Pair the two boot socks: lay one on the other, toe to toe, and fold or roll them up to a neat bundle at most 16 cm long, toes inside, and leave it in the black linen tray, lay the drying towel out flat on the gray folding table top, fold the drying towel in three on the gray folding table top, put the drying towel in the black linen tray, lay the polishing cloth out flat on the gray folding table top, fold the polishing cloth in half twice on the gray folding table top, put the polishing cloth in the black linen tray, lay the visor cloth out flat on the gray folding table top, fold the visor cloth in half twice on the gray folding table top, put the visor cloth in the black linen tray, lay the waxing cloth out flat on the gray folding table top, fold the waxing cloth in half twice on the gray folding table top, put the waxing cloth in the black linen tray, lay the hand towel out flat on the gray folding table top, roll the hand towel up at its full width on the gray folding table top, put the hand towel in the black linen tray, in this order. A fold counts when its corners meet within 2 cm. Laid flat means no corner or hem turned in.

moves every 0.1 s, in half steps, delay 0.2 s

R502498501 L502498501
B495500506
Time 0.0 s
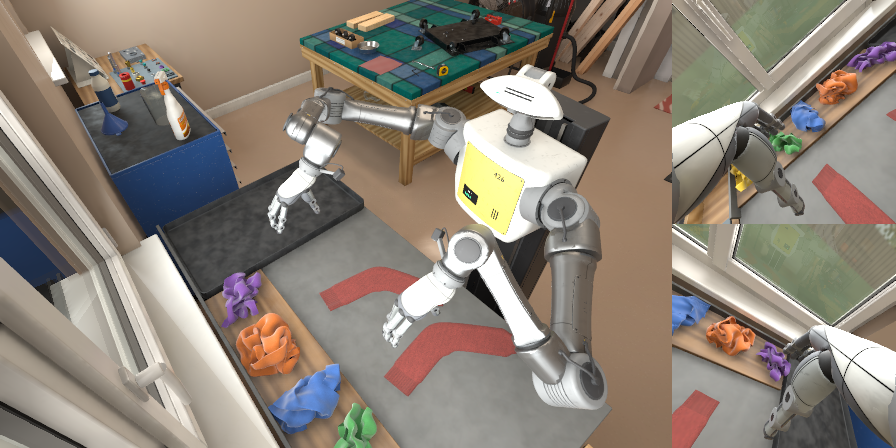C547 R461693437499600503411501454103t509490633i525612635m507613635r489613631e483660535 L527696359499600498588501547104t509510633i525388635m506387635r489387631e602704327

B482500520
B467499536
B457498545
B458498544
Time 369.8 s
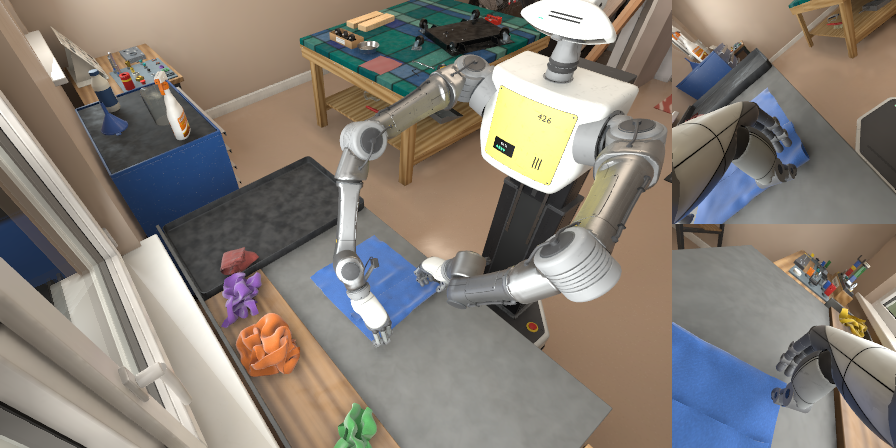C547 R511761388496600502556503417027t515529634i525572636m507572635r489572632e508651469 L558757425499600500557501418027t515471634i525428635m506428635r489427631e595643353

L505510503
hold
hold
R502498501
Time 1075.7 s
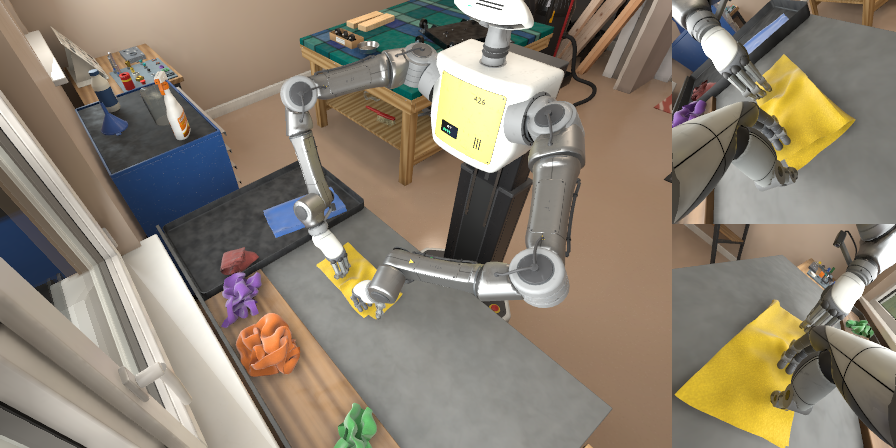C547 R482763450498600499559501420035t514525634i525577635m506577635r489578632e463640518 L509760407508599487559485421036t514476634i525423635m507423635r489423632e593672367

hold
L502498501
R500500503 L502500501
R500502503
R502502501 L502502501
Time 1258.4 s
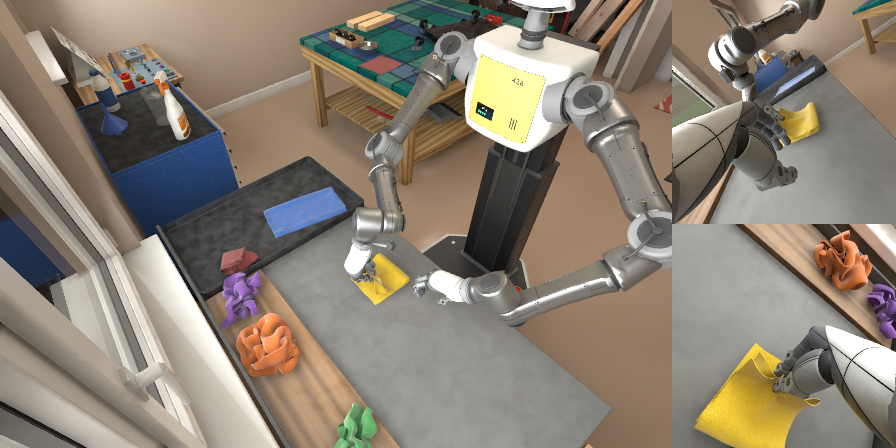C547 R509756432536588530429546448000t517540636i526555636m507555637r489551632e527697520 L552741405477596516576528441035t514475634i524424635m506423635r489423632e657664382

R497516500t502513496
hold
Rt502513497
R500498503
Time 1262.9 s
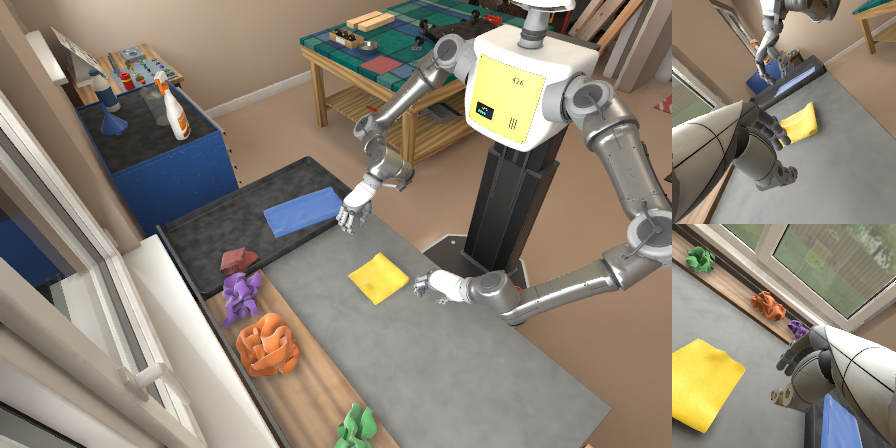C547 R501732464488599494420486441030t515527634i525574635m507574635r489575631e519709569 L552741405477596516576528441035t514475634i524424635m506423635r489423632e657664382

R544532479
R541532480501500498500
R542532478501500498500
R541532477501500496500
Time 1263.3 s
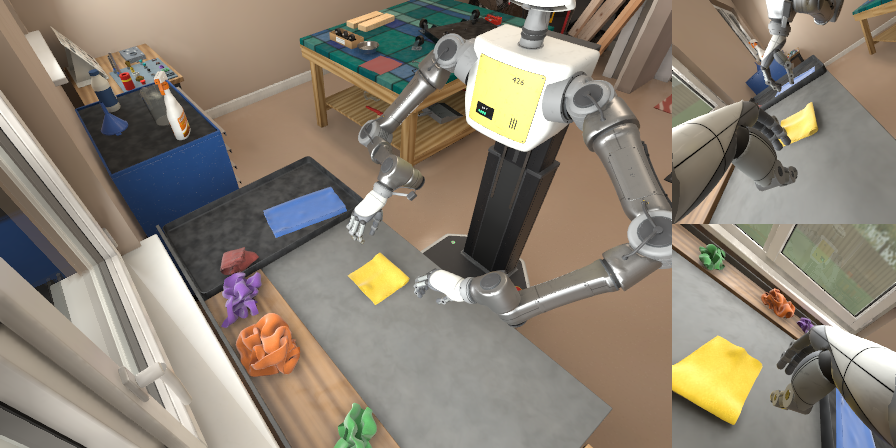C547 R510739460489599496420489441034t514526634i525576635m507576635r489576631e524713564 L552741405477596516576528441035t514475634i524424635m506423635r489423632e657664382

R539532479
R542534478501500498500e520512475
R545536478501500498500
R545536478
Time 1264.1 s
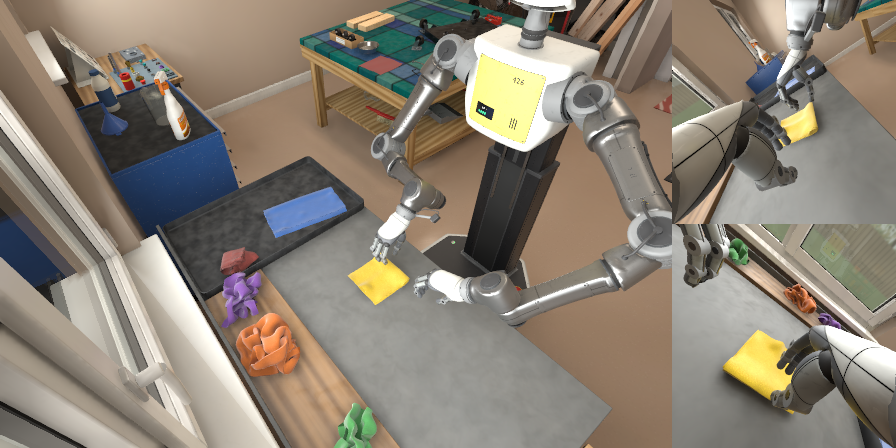C547 R528754450492600497420492441034t514526634i525576635m507576635r489576631e535720554 L552741405477596516576528441035t514475634i524424635m506423635r489423632e657664382

R500530503e500502503
R500516503
hold
R500498503
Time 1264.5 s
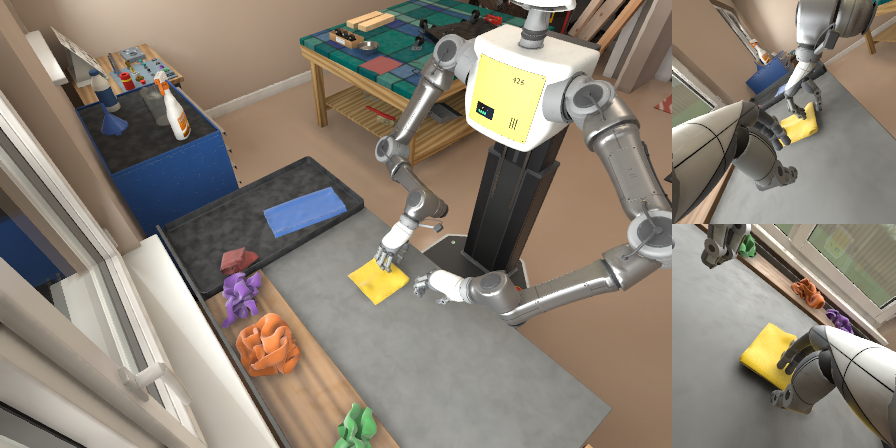C547 R530763448493600498420493441034t514526634i525576635m507576635r489576631e538722553 L552741405477596516576528441035t514475634i524424635m506423635r489423632e657664382

hold
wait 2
R500500503
hold
R500502503
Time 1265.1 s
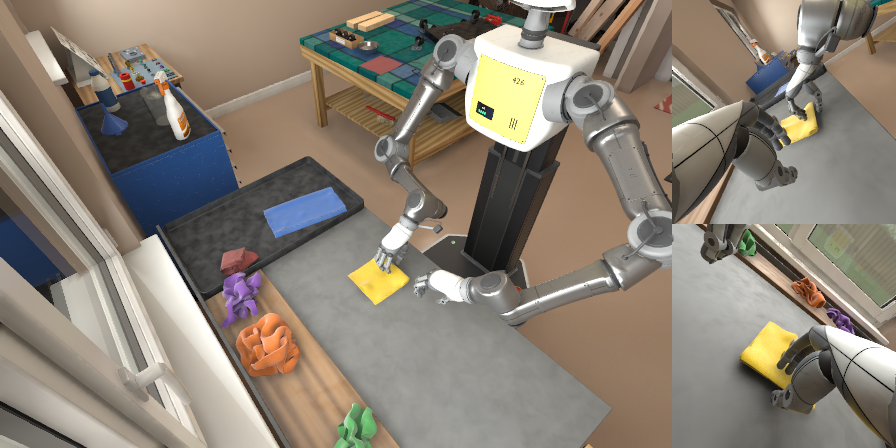C547 R530763449493600498420493441034t514526634i525576635m507576635r489576631e537722553 L552741405477596516576528441035t514475634i524424635m506423635r489423632e657664382

hold
hold
hold
R500498500498500503500t501505500i500497500m500496500r500496500
R498498499495500507500t501506500i500495500m500495500r500495500
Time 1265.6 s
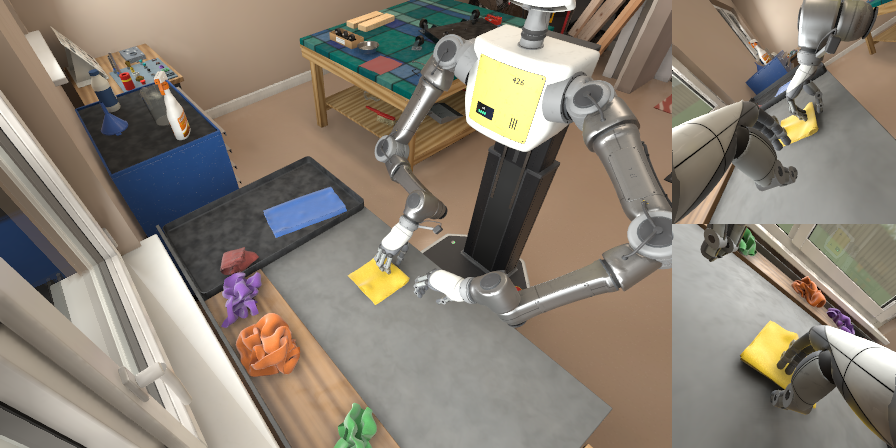C547 R530764449493600498420493441034t514526634i525576635m507576635r489576631e538722553 L552741405477596516576528441035t514475634i524424635m506423635r489423632e657664382

R494498498493500507500t501506500i500495500m500495500r500495500
R493500500493500507500t501505500i500495500m500495500r500495500
R496500499495500507500t500500499i500499500m500499500r500495500
R497500500497500505500t501514496i499492498m500496498r500494500
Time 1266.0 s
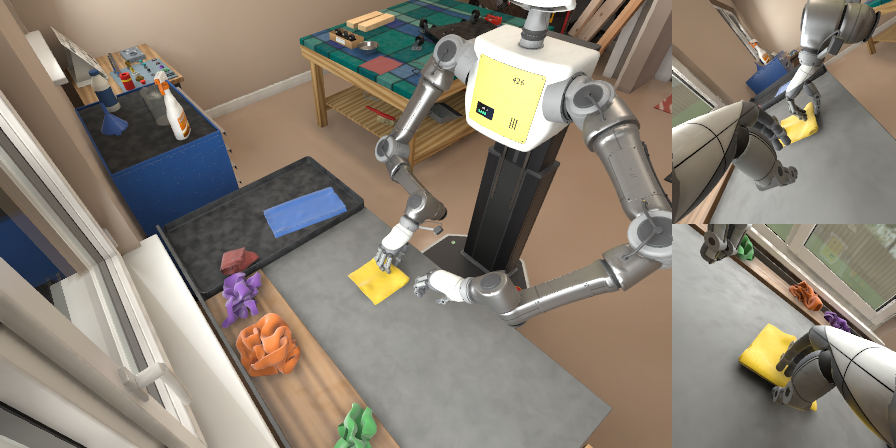C547 R528764448489599494420488441023t515531634i525571635m507571635r489571631e538722554 L552741405477596516576528441035t514475634i524424635m506423635r489423632e657664382

Rt503527490i498485495m500492497r500495500
Rt504533486i498481493m499490496
Rt502524489i498486495
Rt501516493i499490496m500494498r500498500
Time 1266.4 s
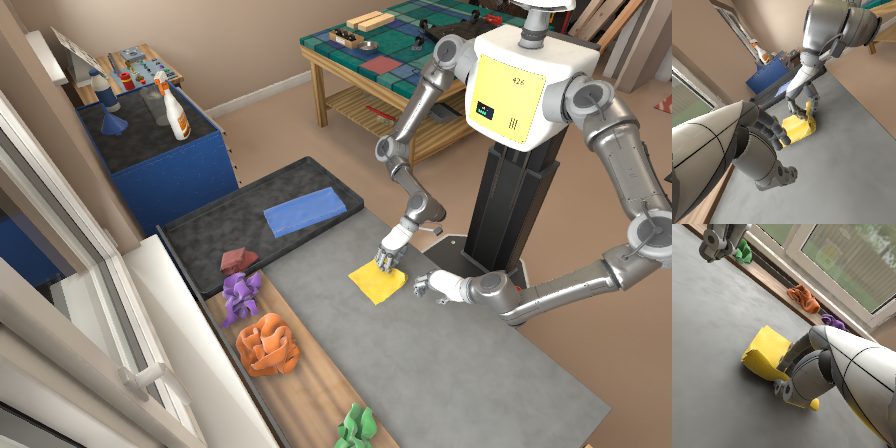C547 R528764447486599493420484441005t518544631i524563634m507568635r489565632e538722555 L552741405477596516576528441035t514475634i524424635m506423635r489423632e657664382

Rt500512496i499492498
R500498500t499507498i500494498m500496499r500497500
R497498498t499505498m500496499
R493496495t499505499i499494499r500497499
R492496497t499504499i499495499
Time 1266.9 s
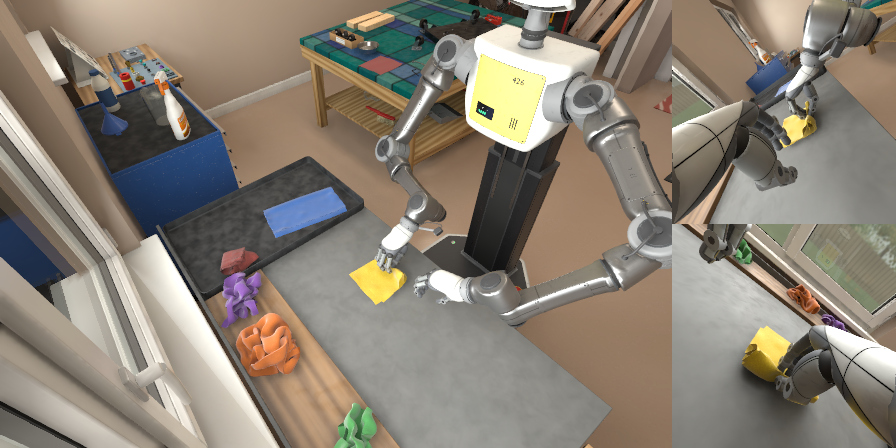C547 R528764447486599493421484441001t518547631i525562634m506565634r489563632e538722555 L552741405477596516576528441035t514475634i524424635m506423635r489423632e657664382

R494496498t499504499i499496499
Rt500504499m500497500r500498500
R499498502t500504499
R499498502t500504499
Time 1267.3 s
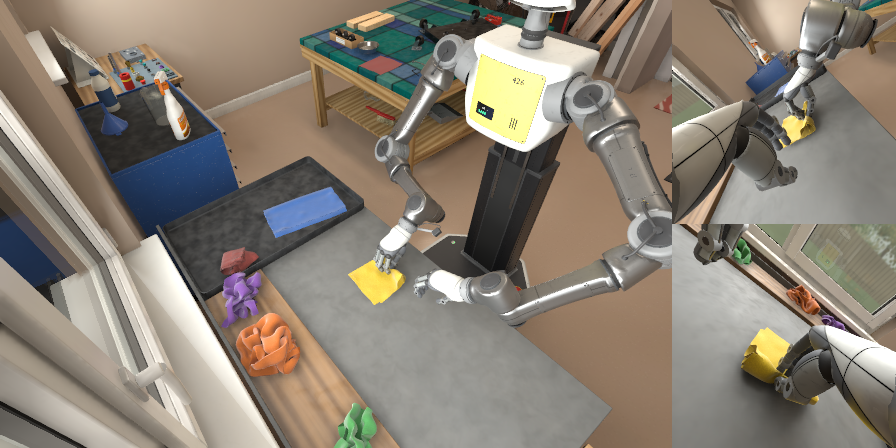C547 R526764446486599493421484441001t518545632i524562634m506564634r489561631e538722554 L552741405477596516576528441035t514475634i524424635m506423635r489423632e657664382

Rt500504499m500497499
Rt500504499i500496499
Rt500504499
Rt500505499r500498500
Rt500505499m500497499
Rt500505498i499496499
Rt500505498i499495499
Rt500505498m500497499r500498499
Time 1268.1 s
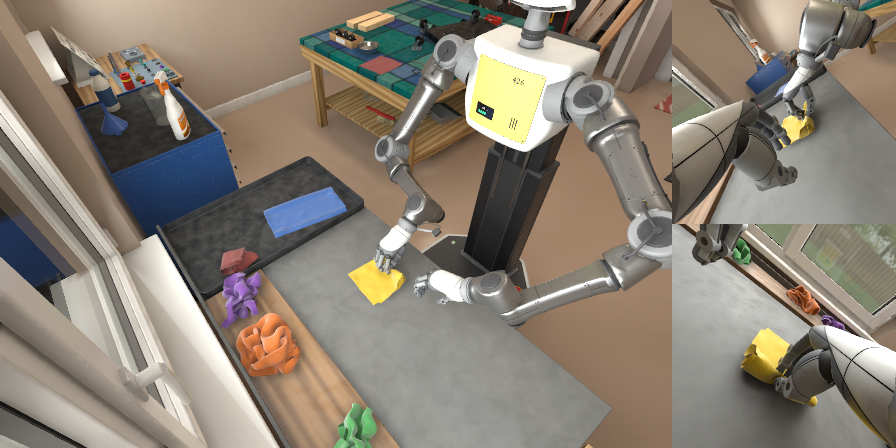C547 R526764446486599493420484441001t518545633i524561635m507563635r489559632e538722553 L552741405477596516576528441035t514475634i524424635m506423635r489423632e657664382

Rt500506498
R500498503t500506498m500497499
R500490503t500506498
R500480503501500498500t500506498
R499466502t500506498
R496456499502500497500t500506498e483484486
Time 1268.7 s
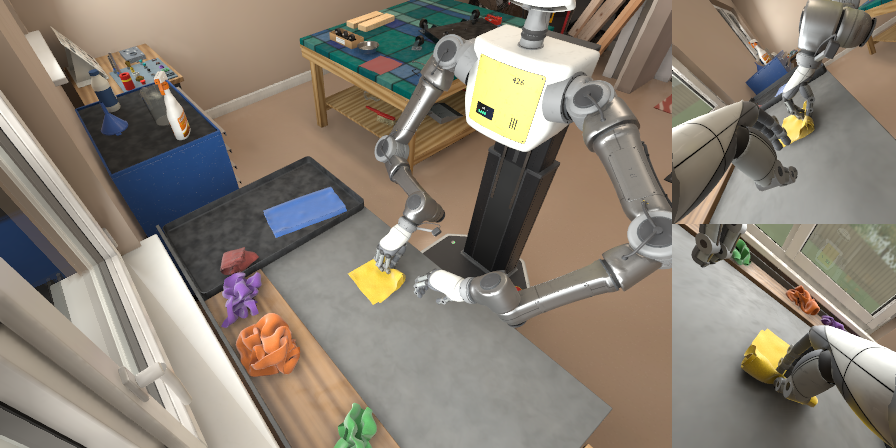C547 R526762446486599493420485441001t518544633i524561635m507562635r489558632e538722553 L552741405477596516576528441035t514475634i524424635m506423635r489423632e657664382

R492452497503500495500t500506498
R491452496503500495500t500506498
R487454491503500495500t500506498
R482454487505500493500t500506498
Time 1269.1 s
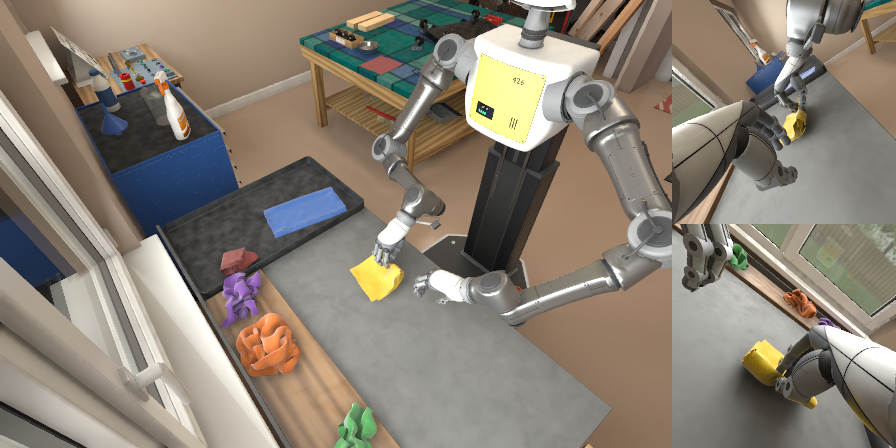C547 R525754445489599495420488441001t518544633i524561635m507562635r489558631e535719551 L552741405477596516576528441035t514475634i524424635m506423635r489423632e657664382

R482464490t500506498
R484474491502500497500t500506498
R492486497t500506498
R497492500t500506498
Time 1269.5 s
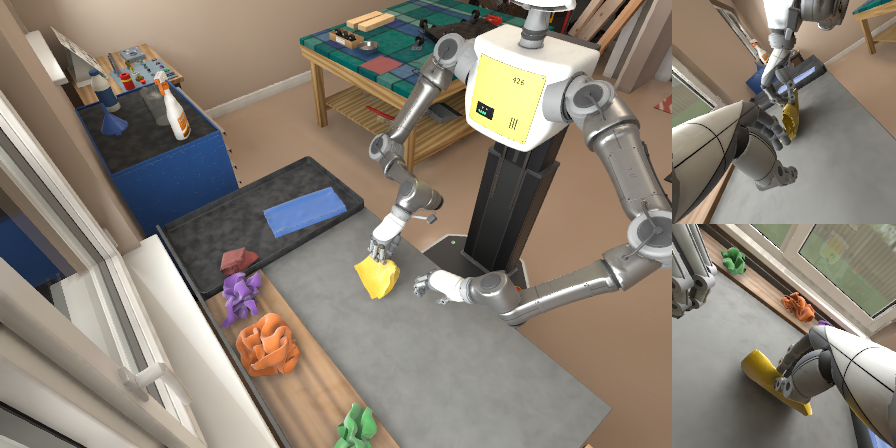C547 R522746443493600497420492441001t518544633i524561635m507562635r489558631e532716547 L552741405477596516576528441035t514475634i524424635m506423635r489423632e657664382

Rt500506498
Rt500506498
Rt500506498
Rt500506498
Rt500506498
Rt500506498
R497486500t500506498e489490495
R493470500501500498500t500506498
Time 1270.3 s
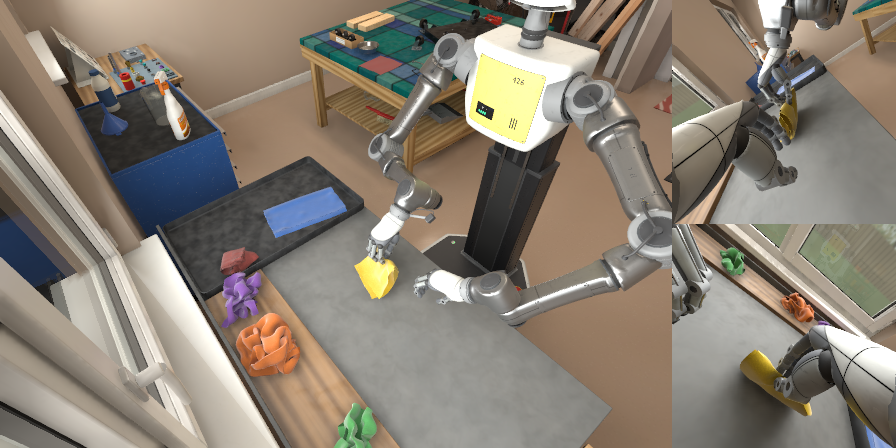C547 R521745442493600498420493441001t518544633i524561635m507562635r489558631e531715546 L552741405477596516576528441035t514475634i524424635m506423635r489423632e657664382

R486450502502500497500t500506498
R480434503503500495500t500506498
R475434507503500495500t500506498
R475446512503500495500t500506498
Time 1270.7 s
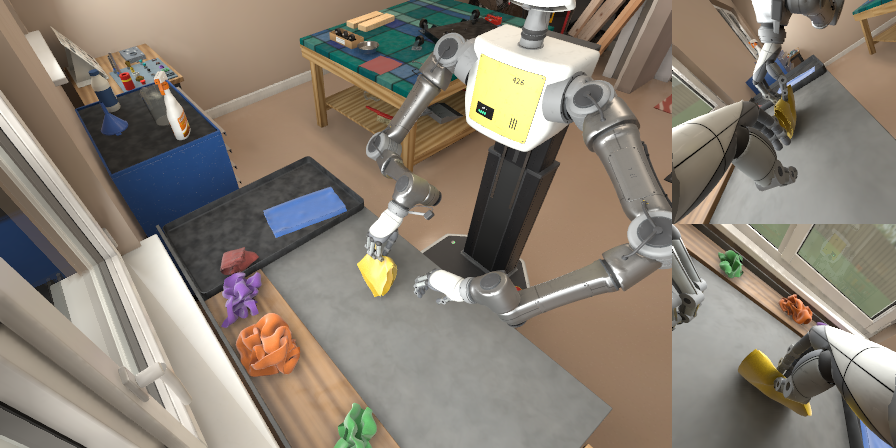C547 R519739442494600498420494441001t518544633i524561635m507562635r489558631e529712544 L552741405477596516576528441035t514475634i524424635m506423635r489423632e657664382

R471460521t500506498
R465468529t500506498e471480517
R456472538t500506498
R455474544501500498500t500506498
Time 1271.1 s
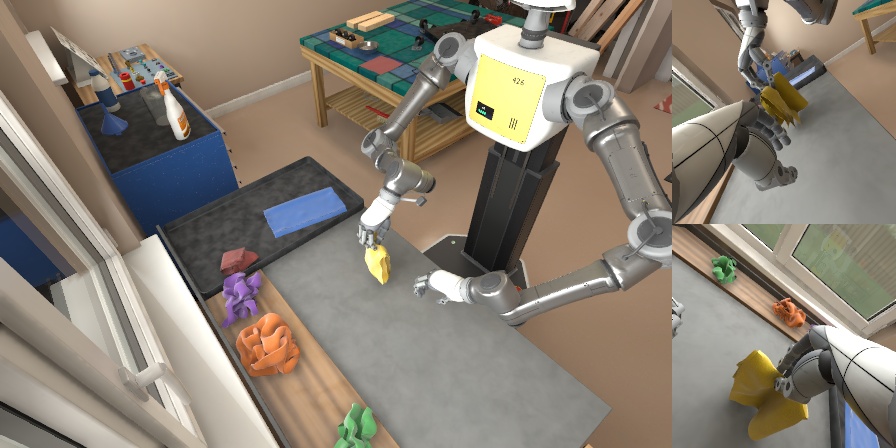C547 R514728444497600501419498441001t518544633i524561635m507562635r489558631e524708543 L552741405477596516576528441035t514475634i524424635m506423635r489423632e657664382

R449480552t500506498
R444482559t500506498
R441484563t500506498
R442484565t500506498
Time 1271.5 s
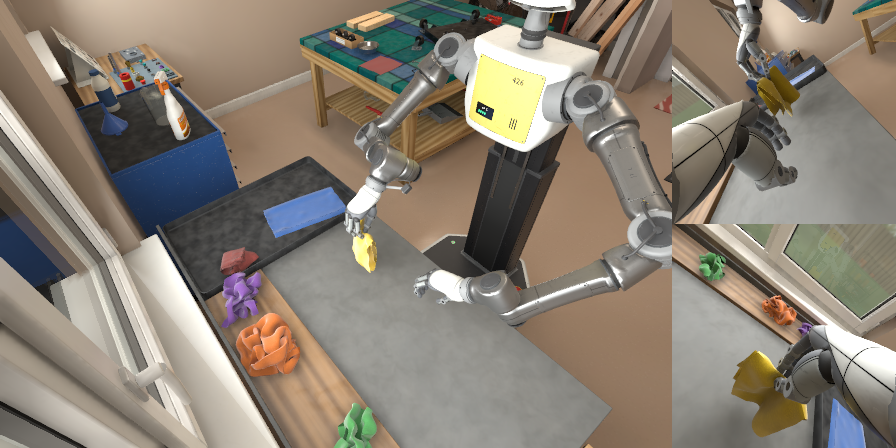C547 R504723452498600501419499441001t518544633i524561635m507562635r489558631e518705551 L552741405477596516576528441035t514475634i524424635m506423635r489423632e657664382

R444486566t500506498e477482560
R446488567501500498500t500506498
R445492564t500506498
R447494558t500506498
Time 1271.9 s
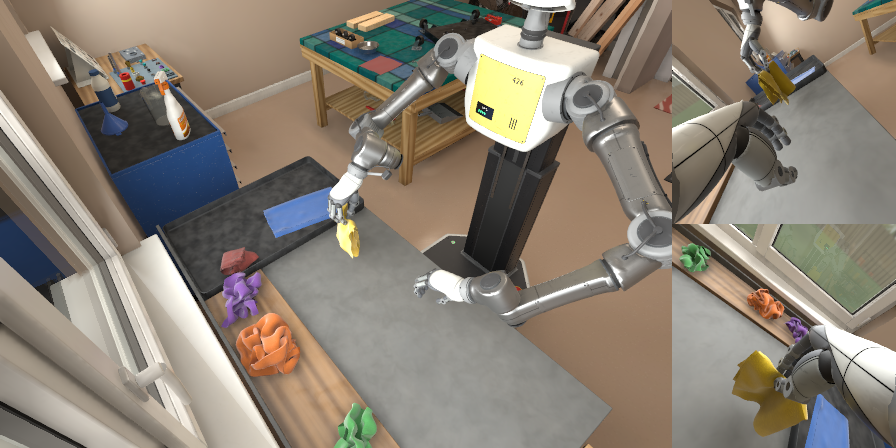C547 R491720465498600501420499441001t518544633i524561635m507562635r489558631e514703563 L552741405477596516576528441035t514475634i524424635m506423635r489423632e657664382

R449494555t500506498
R449496555t500506498
R449496555t500506498
R451500556t500506498
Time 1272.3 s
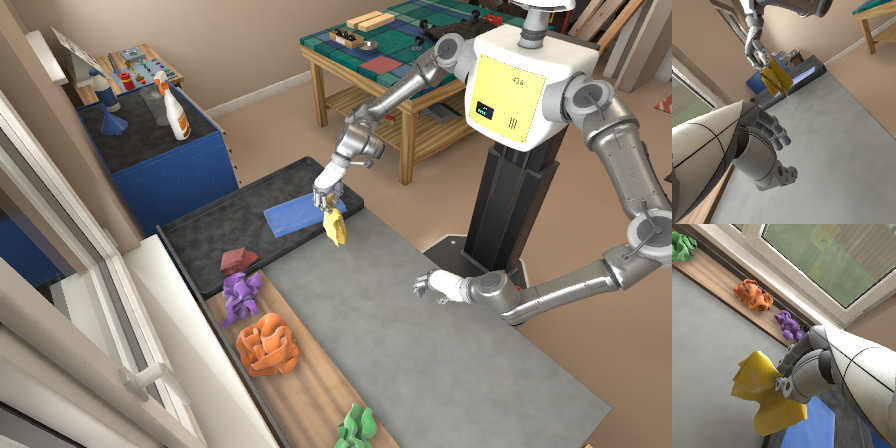C547 R480719477499600502420500441001t518544633i524561635m507562635r489558631e511700575 L552741405477596516576528441035t514475634i524424635m506423635r489423632e657664382

R451500556t500506498
R448498556t500506498
R449498555t500506498e493478541
R450500553t500506498
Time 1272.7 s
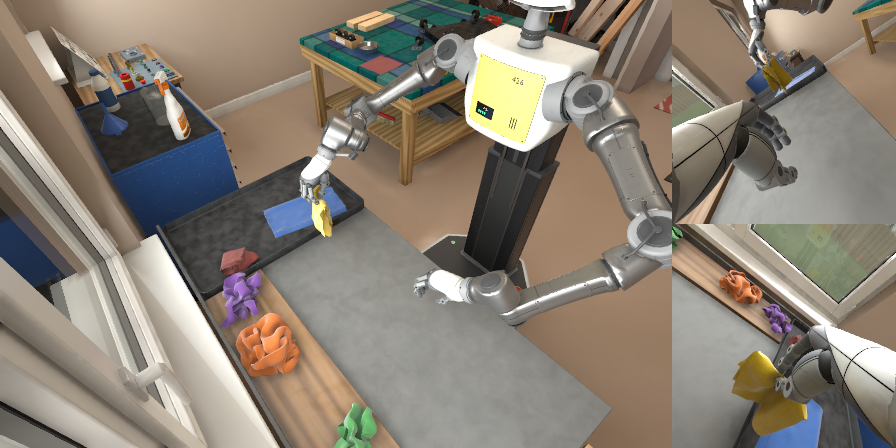C547 R469719488499600502420500441001t518544633i524561635m507562635r489558631e510697585 L552741406477596516576528441035t514475634i524424635m506423635r489423632e657664382

R450500553t500506498
R449500555t500506498
R463500542t500506498
R483498520t500506498
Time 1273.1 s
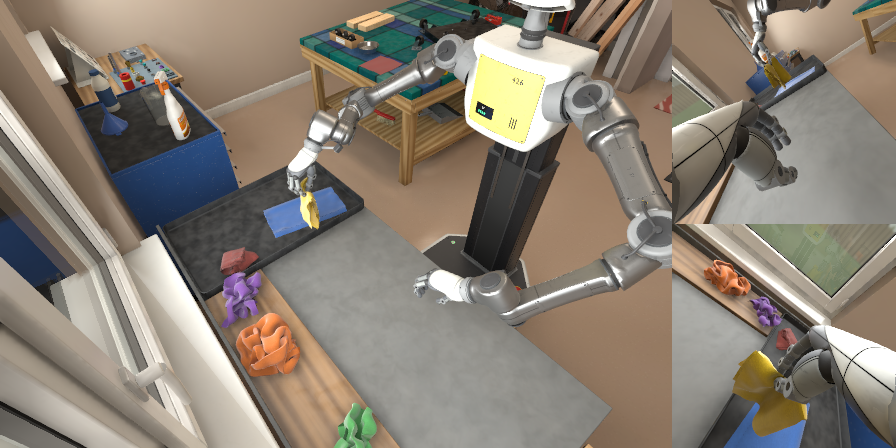C547 R458719499499600502420500441001t518544633i524561635m507562635r489558631e509693594 L552741406477596516576528441035t514475634i524424635m506423635r489423632e657664382

Rt500506498
Rt500506498
Rt500506498
Rt500506498
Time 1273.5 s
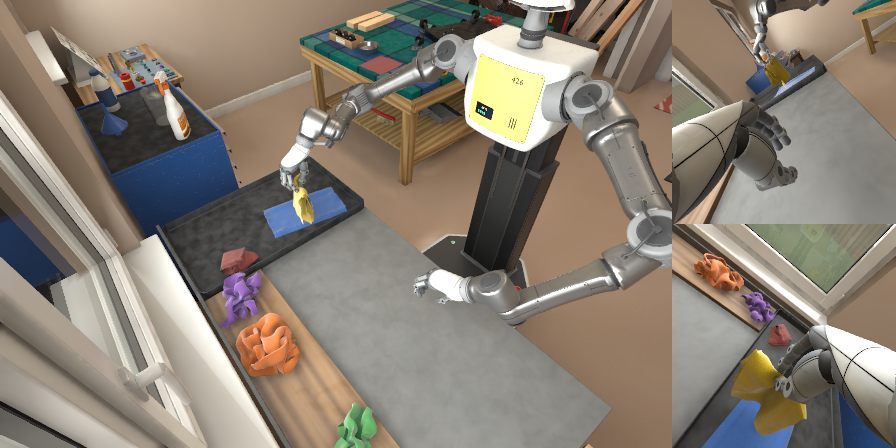C547 R452719505499600502420500441001t518544633i524561635m507562635r489558631e509691598 L552741406477596516576528441035t514475634i524424635m506423635r489423632e657664382

Rt500506498
R503498500t500506498
Rt500506498
Rt500506498
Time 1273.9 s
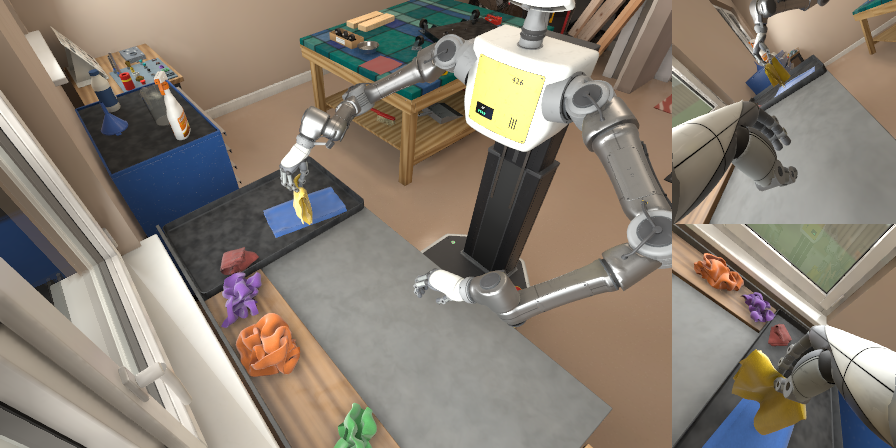C547 R452719505499600502419500441001t518544633i524561635m507562635r489558631e509691598 L552741406477596516576528441035t514475634i524424635m506423635r489423632e657664382

Rt500506498
Rt500506498
Rt500506498
R491500513t500506498
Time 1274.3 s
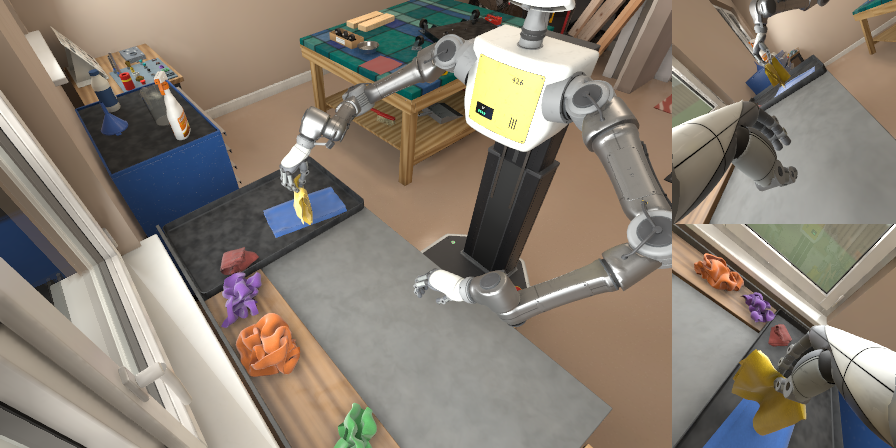C547 R452719504499600502419500441001t518544633i524561635m507562635r489558631e509691597 L552741406477596516576528441035t514475634i524424635m506423635r489423632e657664382

R470500535t500506498
R456500552t500506498
R451498559t500506498
R451498556t500506498
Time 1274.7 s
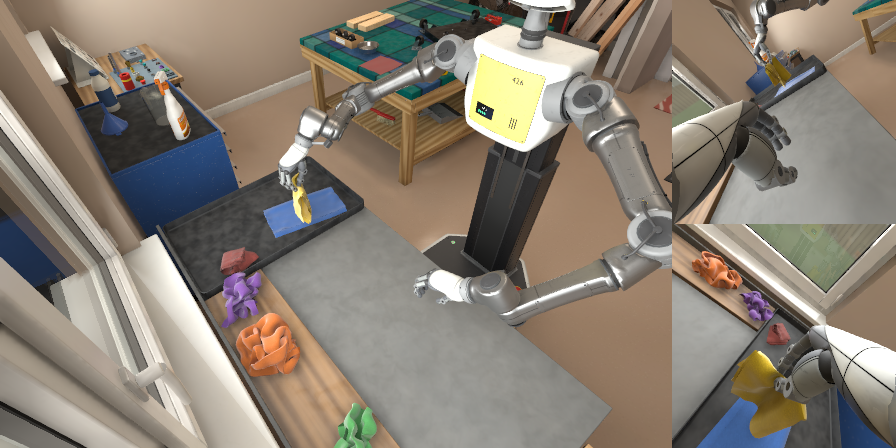C547 R449720507499600502419500441001t518544633i524561635m507562635r489558631e509690599 L552741405477596516576528441035t514475634i524424635m506423635r489423632e657664382

R450498553t500506498
R453500553t500506498
R452500554t500506498
R451502559t500506498
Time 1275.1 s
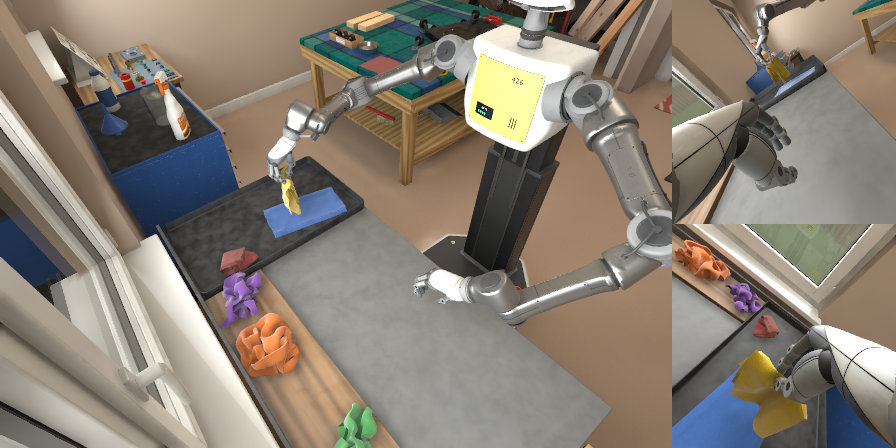C547 R439720519499600502420500441001t518544633i524561635m507562635r489558631e509686605 L552741406477596516576528441035t514475634i524424635m506423635r489423632e657664382

R447504565t500506498
R443508570500500503500t500506498
R443514570t500506498
R448516566498500503500t500506498
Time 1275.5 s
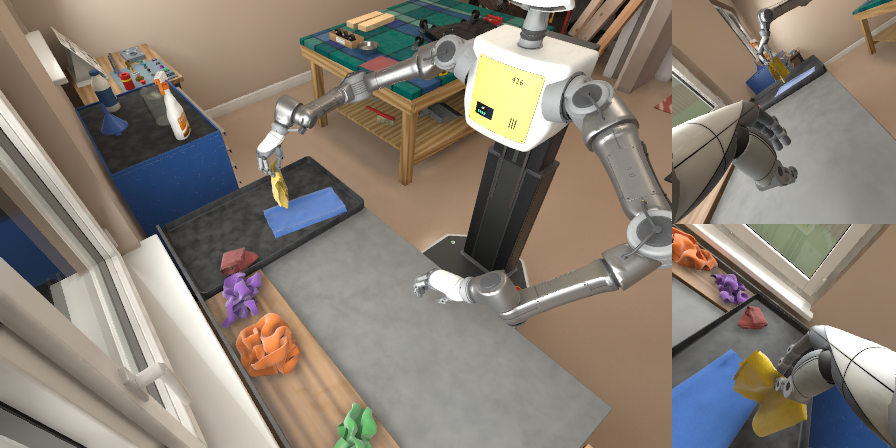C547 R427721531499600502420500441001t518544633i524561635m507562635r489558631e508683608 L552741406477596516576528441035t514475634i524424635m506423635r489423632e657664382

R455520557t500506498
R470524543t500506498
R487528530499500504500t500506498
R508536523498500506500t500506498
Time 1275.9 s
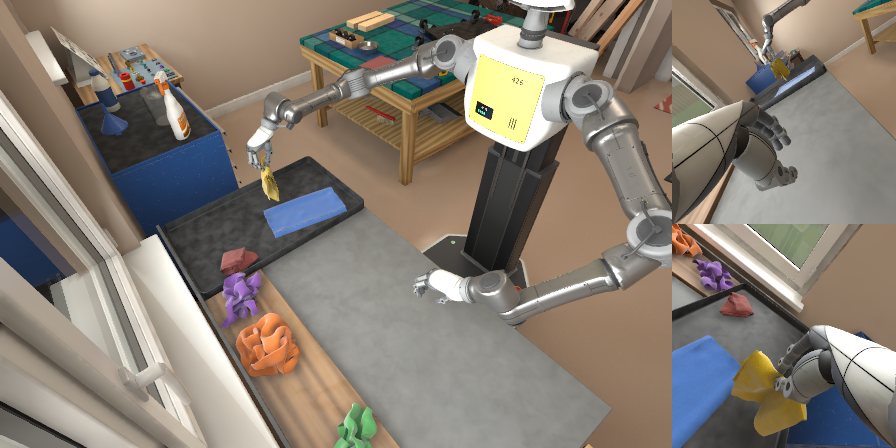C547 R416725544498600500420499440001t518544633i524561635m507562635r489558631e508680610 L552741406477596516576528441035t514475634i524424635m506423635r489423632e657664382

R529548525496502509500t500506498
R546548532493500510500t500506498
R558538539493500510500t500506498
R562530541493500510500t500506498
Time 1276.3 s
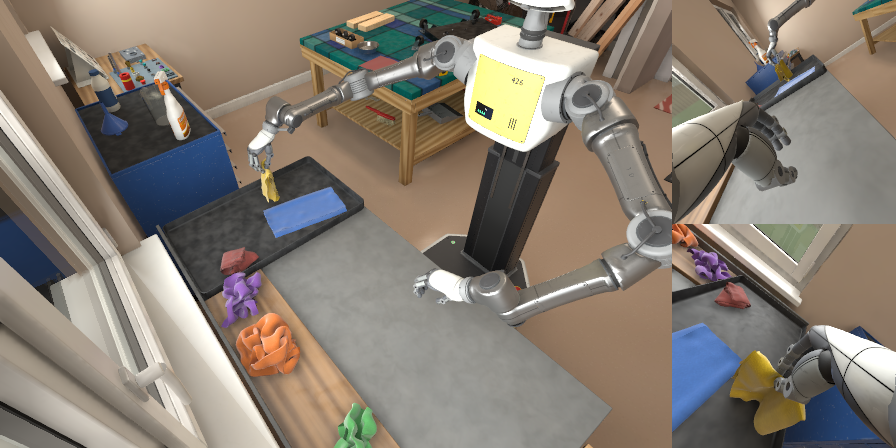C547 R415733550494600499420495441001t518544633i524561635m507562635r489558631e512684614 L552741406477596516576528441035t514475634i524424635m506423635r489423632e657664382

R558530539493500510500t500506498
R552536537493500510500t500506498
R552546534491500509500t500506498
R552550534493500507500t500506498
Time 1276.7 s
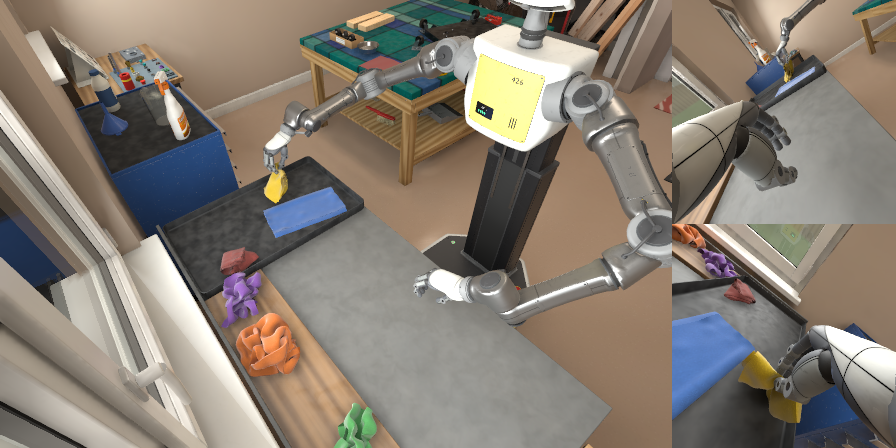C547 R427741558487599494420486441001t518544633i524561635m507562635r489558631e525690627 L552741406477596516576528441035t514475634i524424635m506423635r489423632e657665382

R552550534494500508500t500506498
R552548534495500507500t500506498
R552546534495500507500t500506498
R544540531497500505500t500506498
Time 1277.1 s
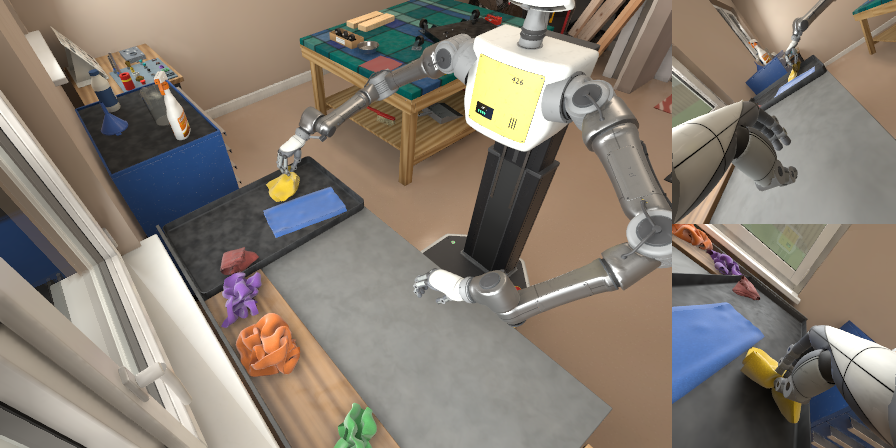C547 R437751565481597489422478442001t518544633i524561635m507562635r489558631e538697635 L552741406477596516576528441035t514475634i524424635m506423635r489423632e657665382

R534532524497500505500t500506498
R522518513t500506498
R511508505t500506498
Rt500506498
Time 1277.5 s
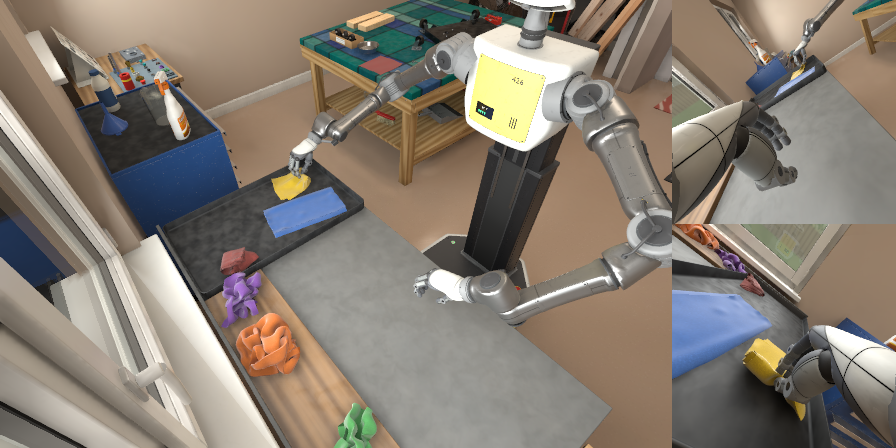C547 R445759572477596486423473443001t518544633i524561635m507562635r489558631e549701639 L552741406477596516576528441035t514475634i524424635m506423635r489423632e657665382

Rt500506498
Rt500506498
Rt500506498
R503496500t500506498
Rt500506498
Rt500506498
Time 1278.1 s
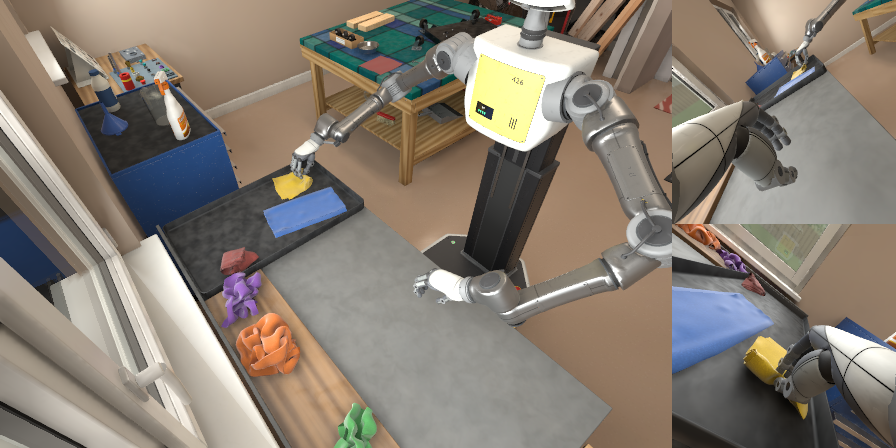C547 R447760572476596486423473443001t518544633i524561635m507562635r489558631e550702639 L552741406477596516576528441035t514475634i524424635m506423635r489423632e657665382

Rt500506498
Rt500506498
Rt500506498
Rt500506498
Rt499500499i500500499m500501499r500504500
R506496502t498490501i501508500m500508500r500509500
R509494504t497483502i501514501m500513501r500513500
R511494505t497482502i500513501m500512501
R513492506501500498500t498490500r500510500
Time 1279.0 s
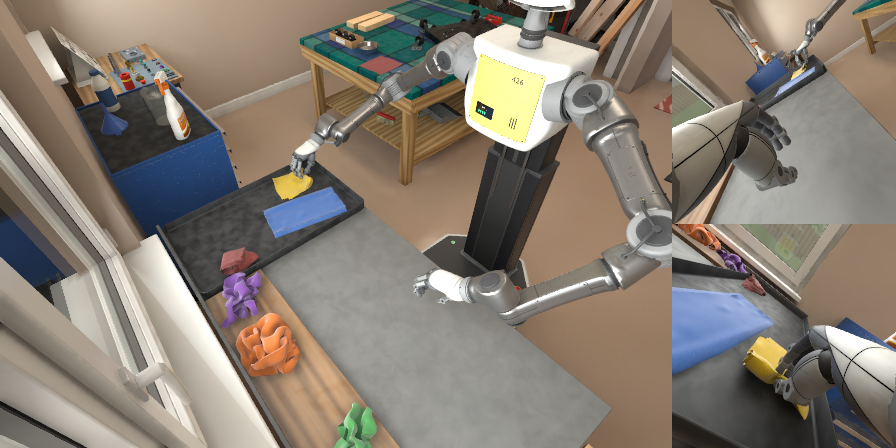C547 R447760572476596486423473443010t517539633i525565635m507566635r489564631e551702639 L552741406477596516576528441035t514475634i524424635m506423635r489423632e657665382

R513488506502500497500t499496500i500503500
R510482507502500497500
R508476506503500495500
R505466503505500493500
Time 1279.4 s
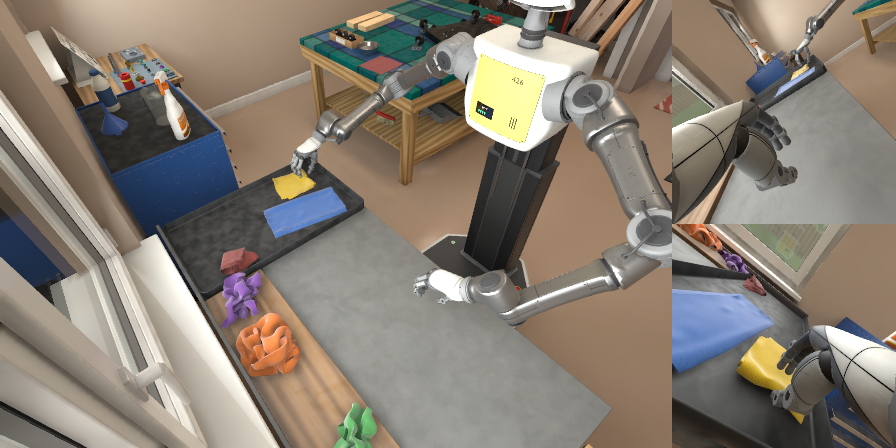C547 R449758574478597487422474443034t514526634i525575636m507576635r489576631e552700641 L552741406477596516576528441035t514475634i524424635m506423635r489423632e657665382

R502456504505500493500
R498448503505500493500
R494442505506500492500
R487438505504500491500
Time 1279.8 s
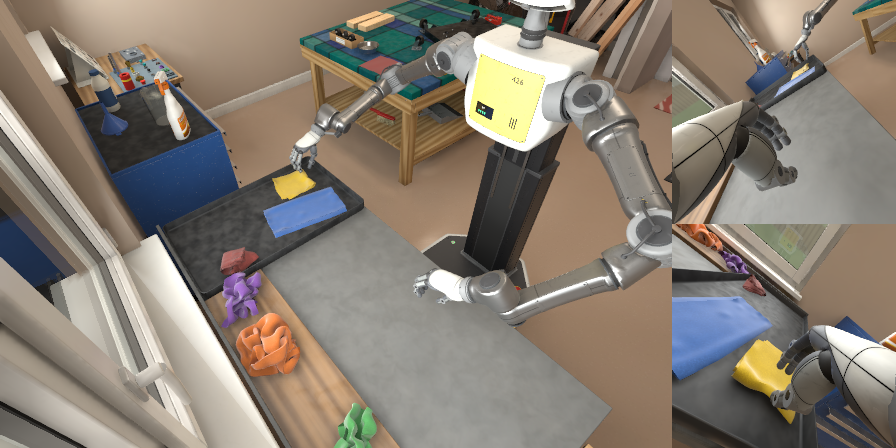C547 R450751575482598490421479442034t514525634i525576636m507576635r489576631e550695644 L552741406477596516576528441035t514475634i524424635m506423635r489423632e657665382

R483440507505500493500
R487460505503500495500
R496484502
hold
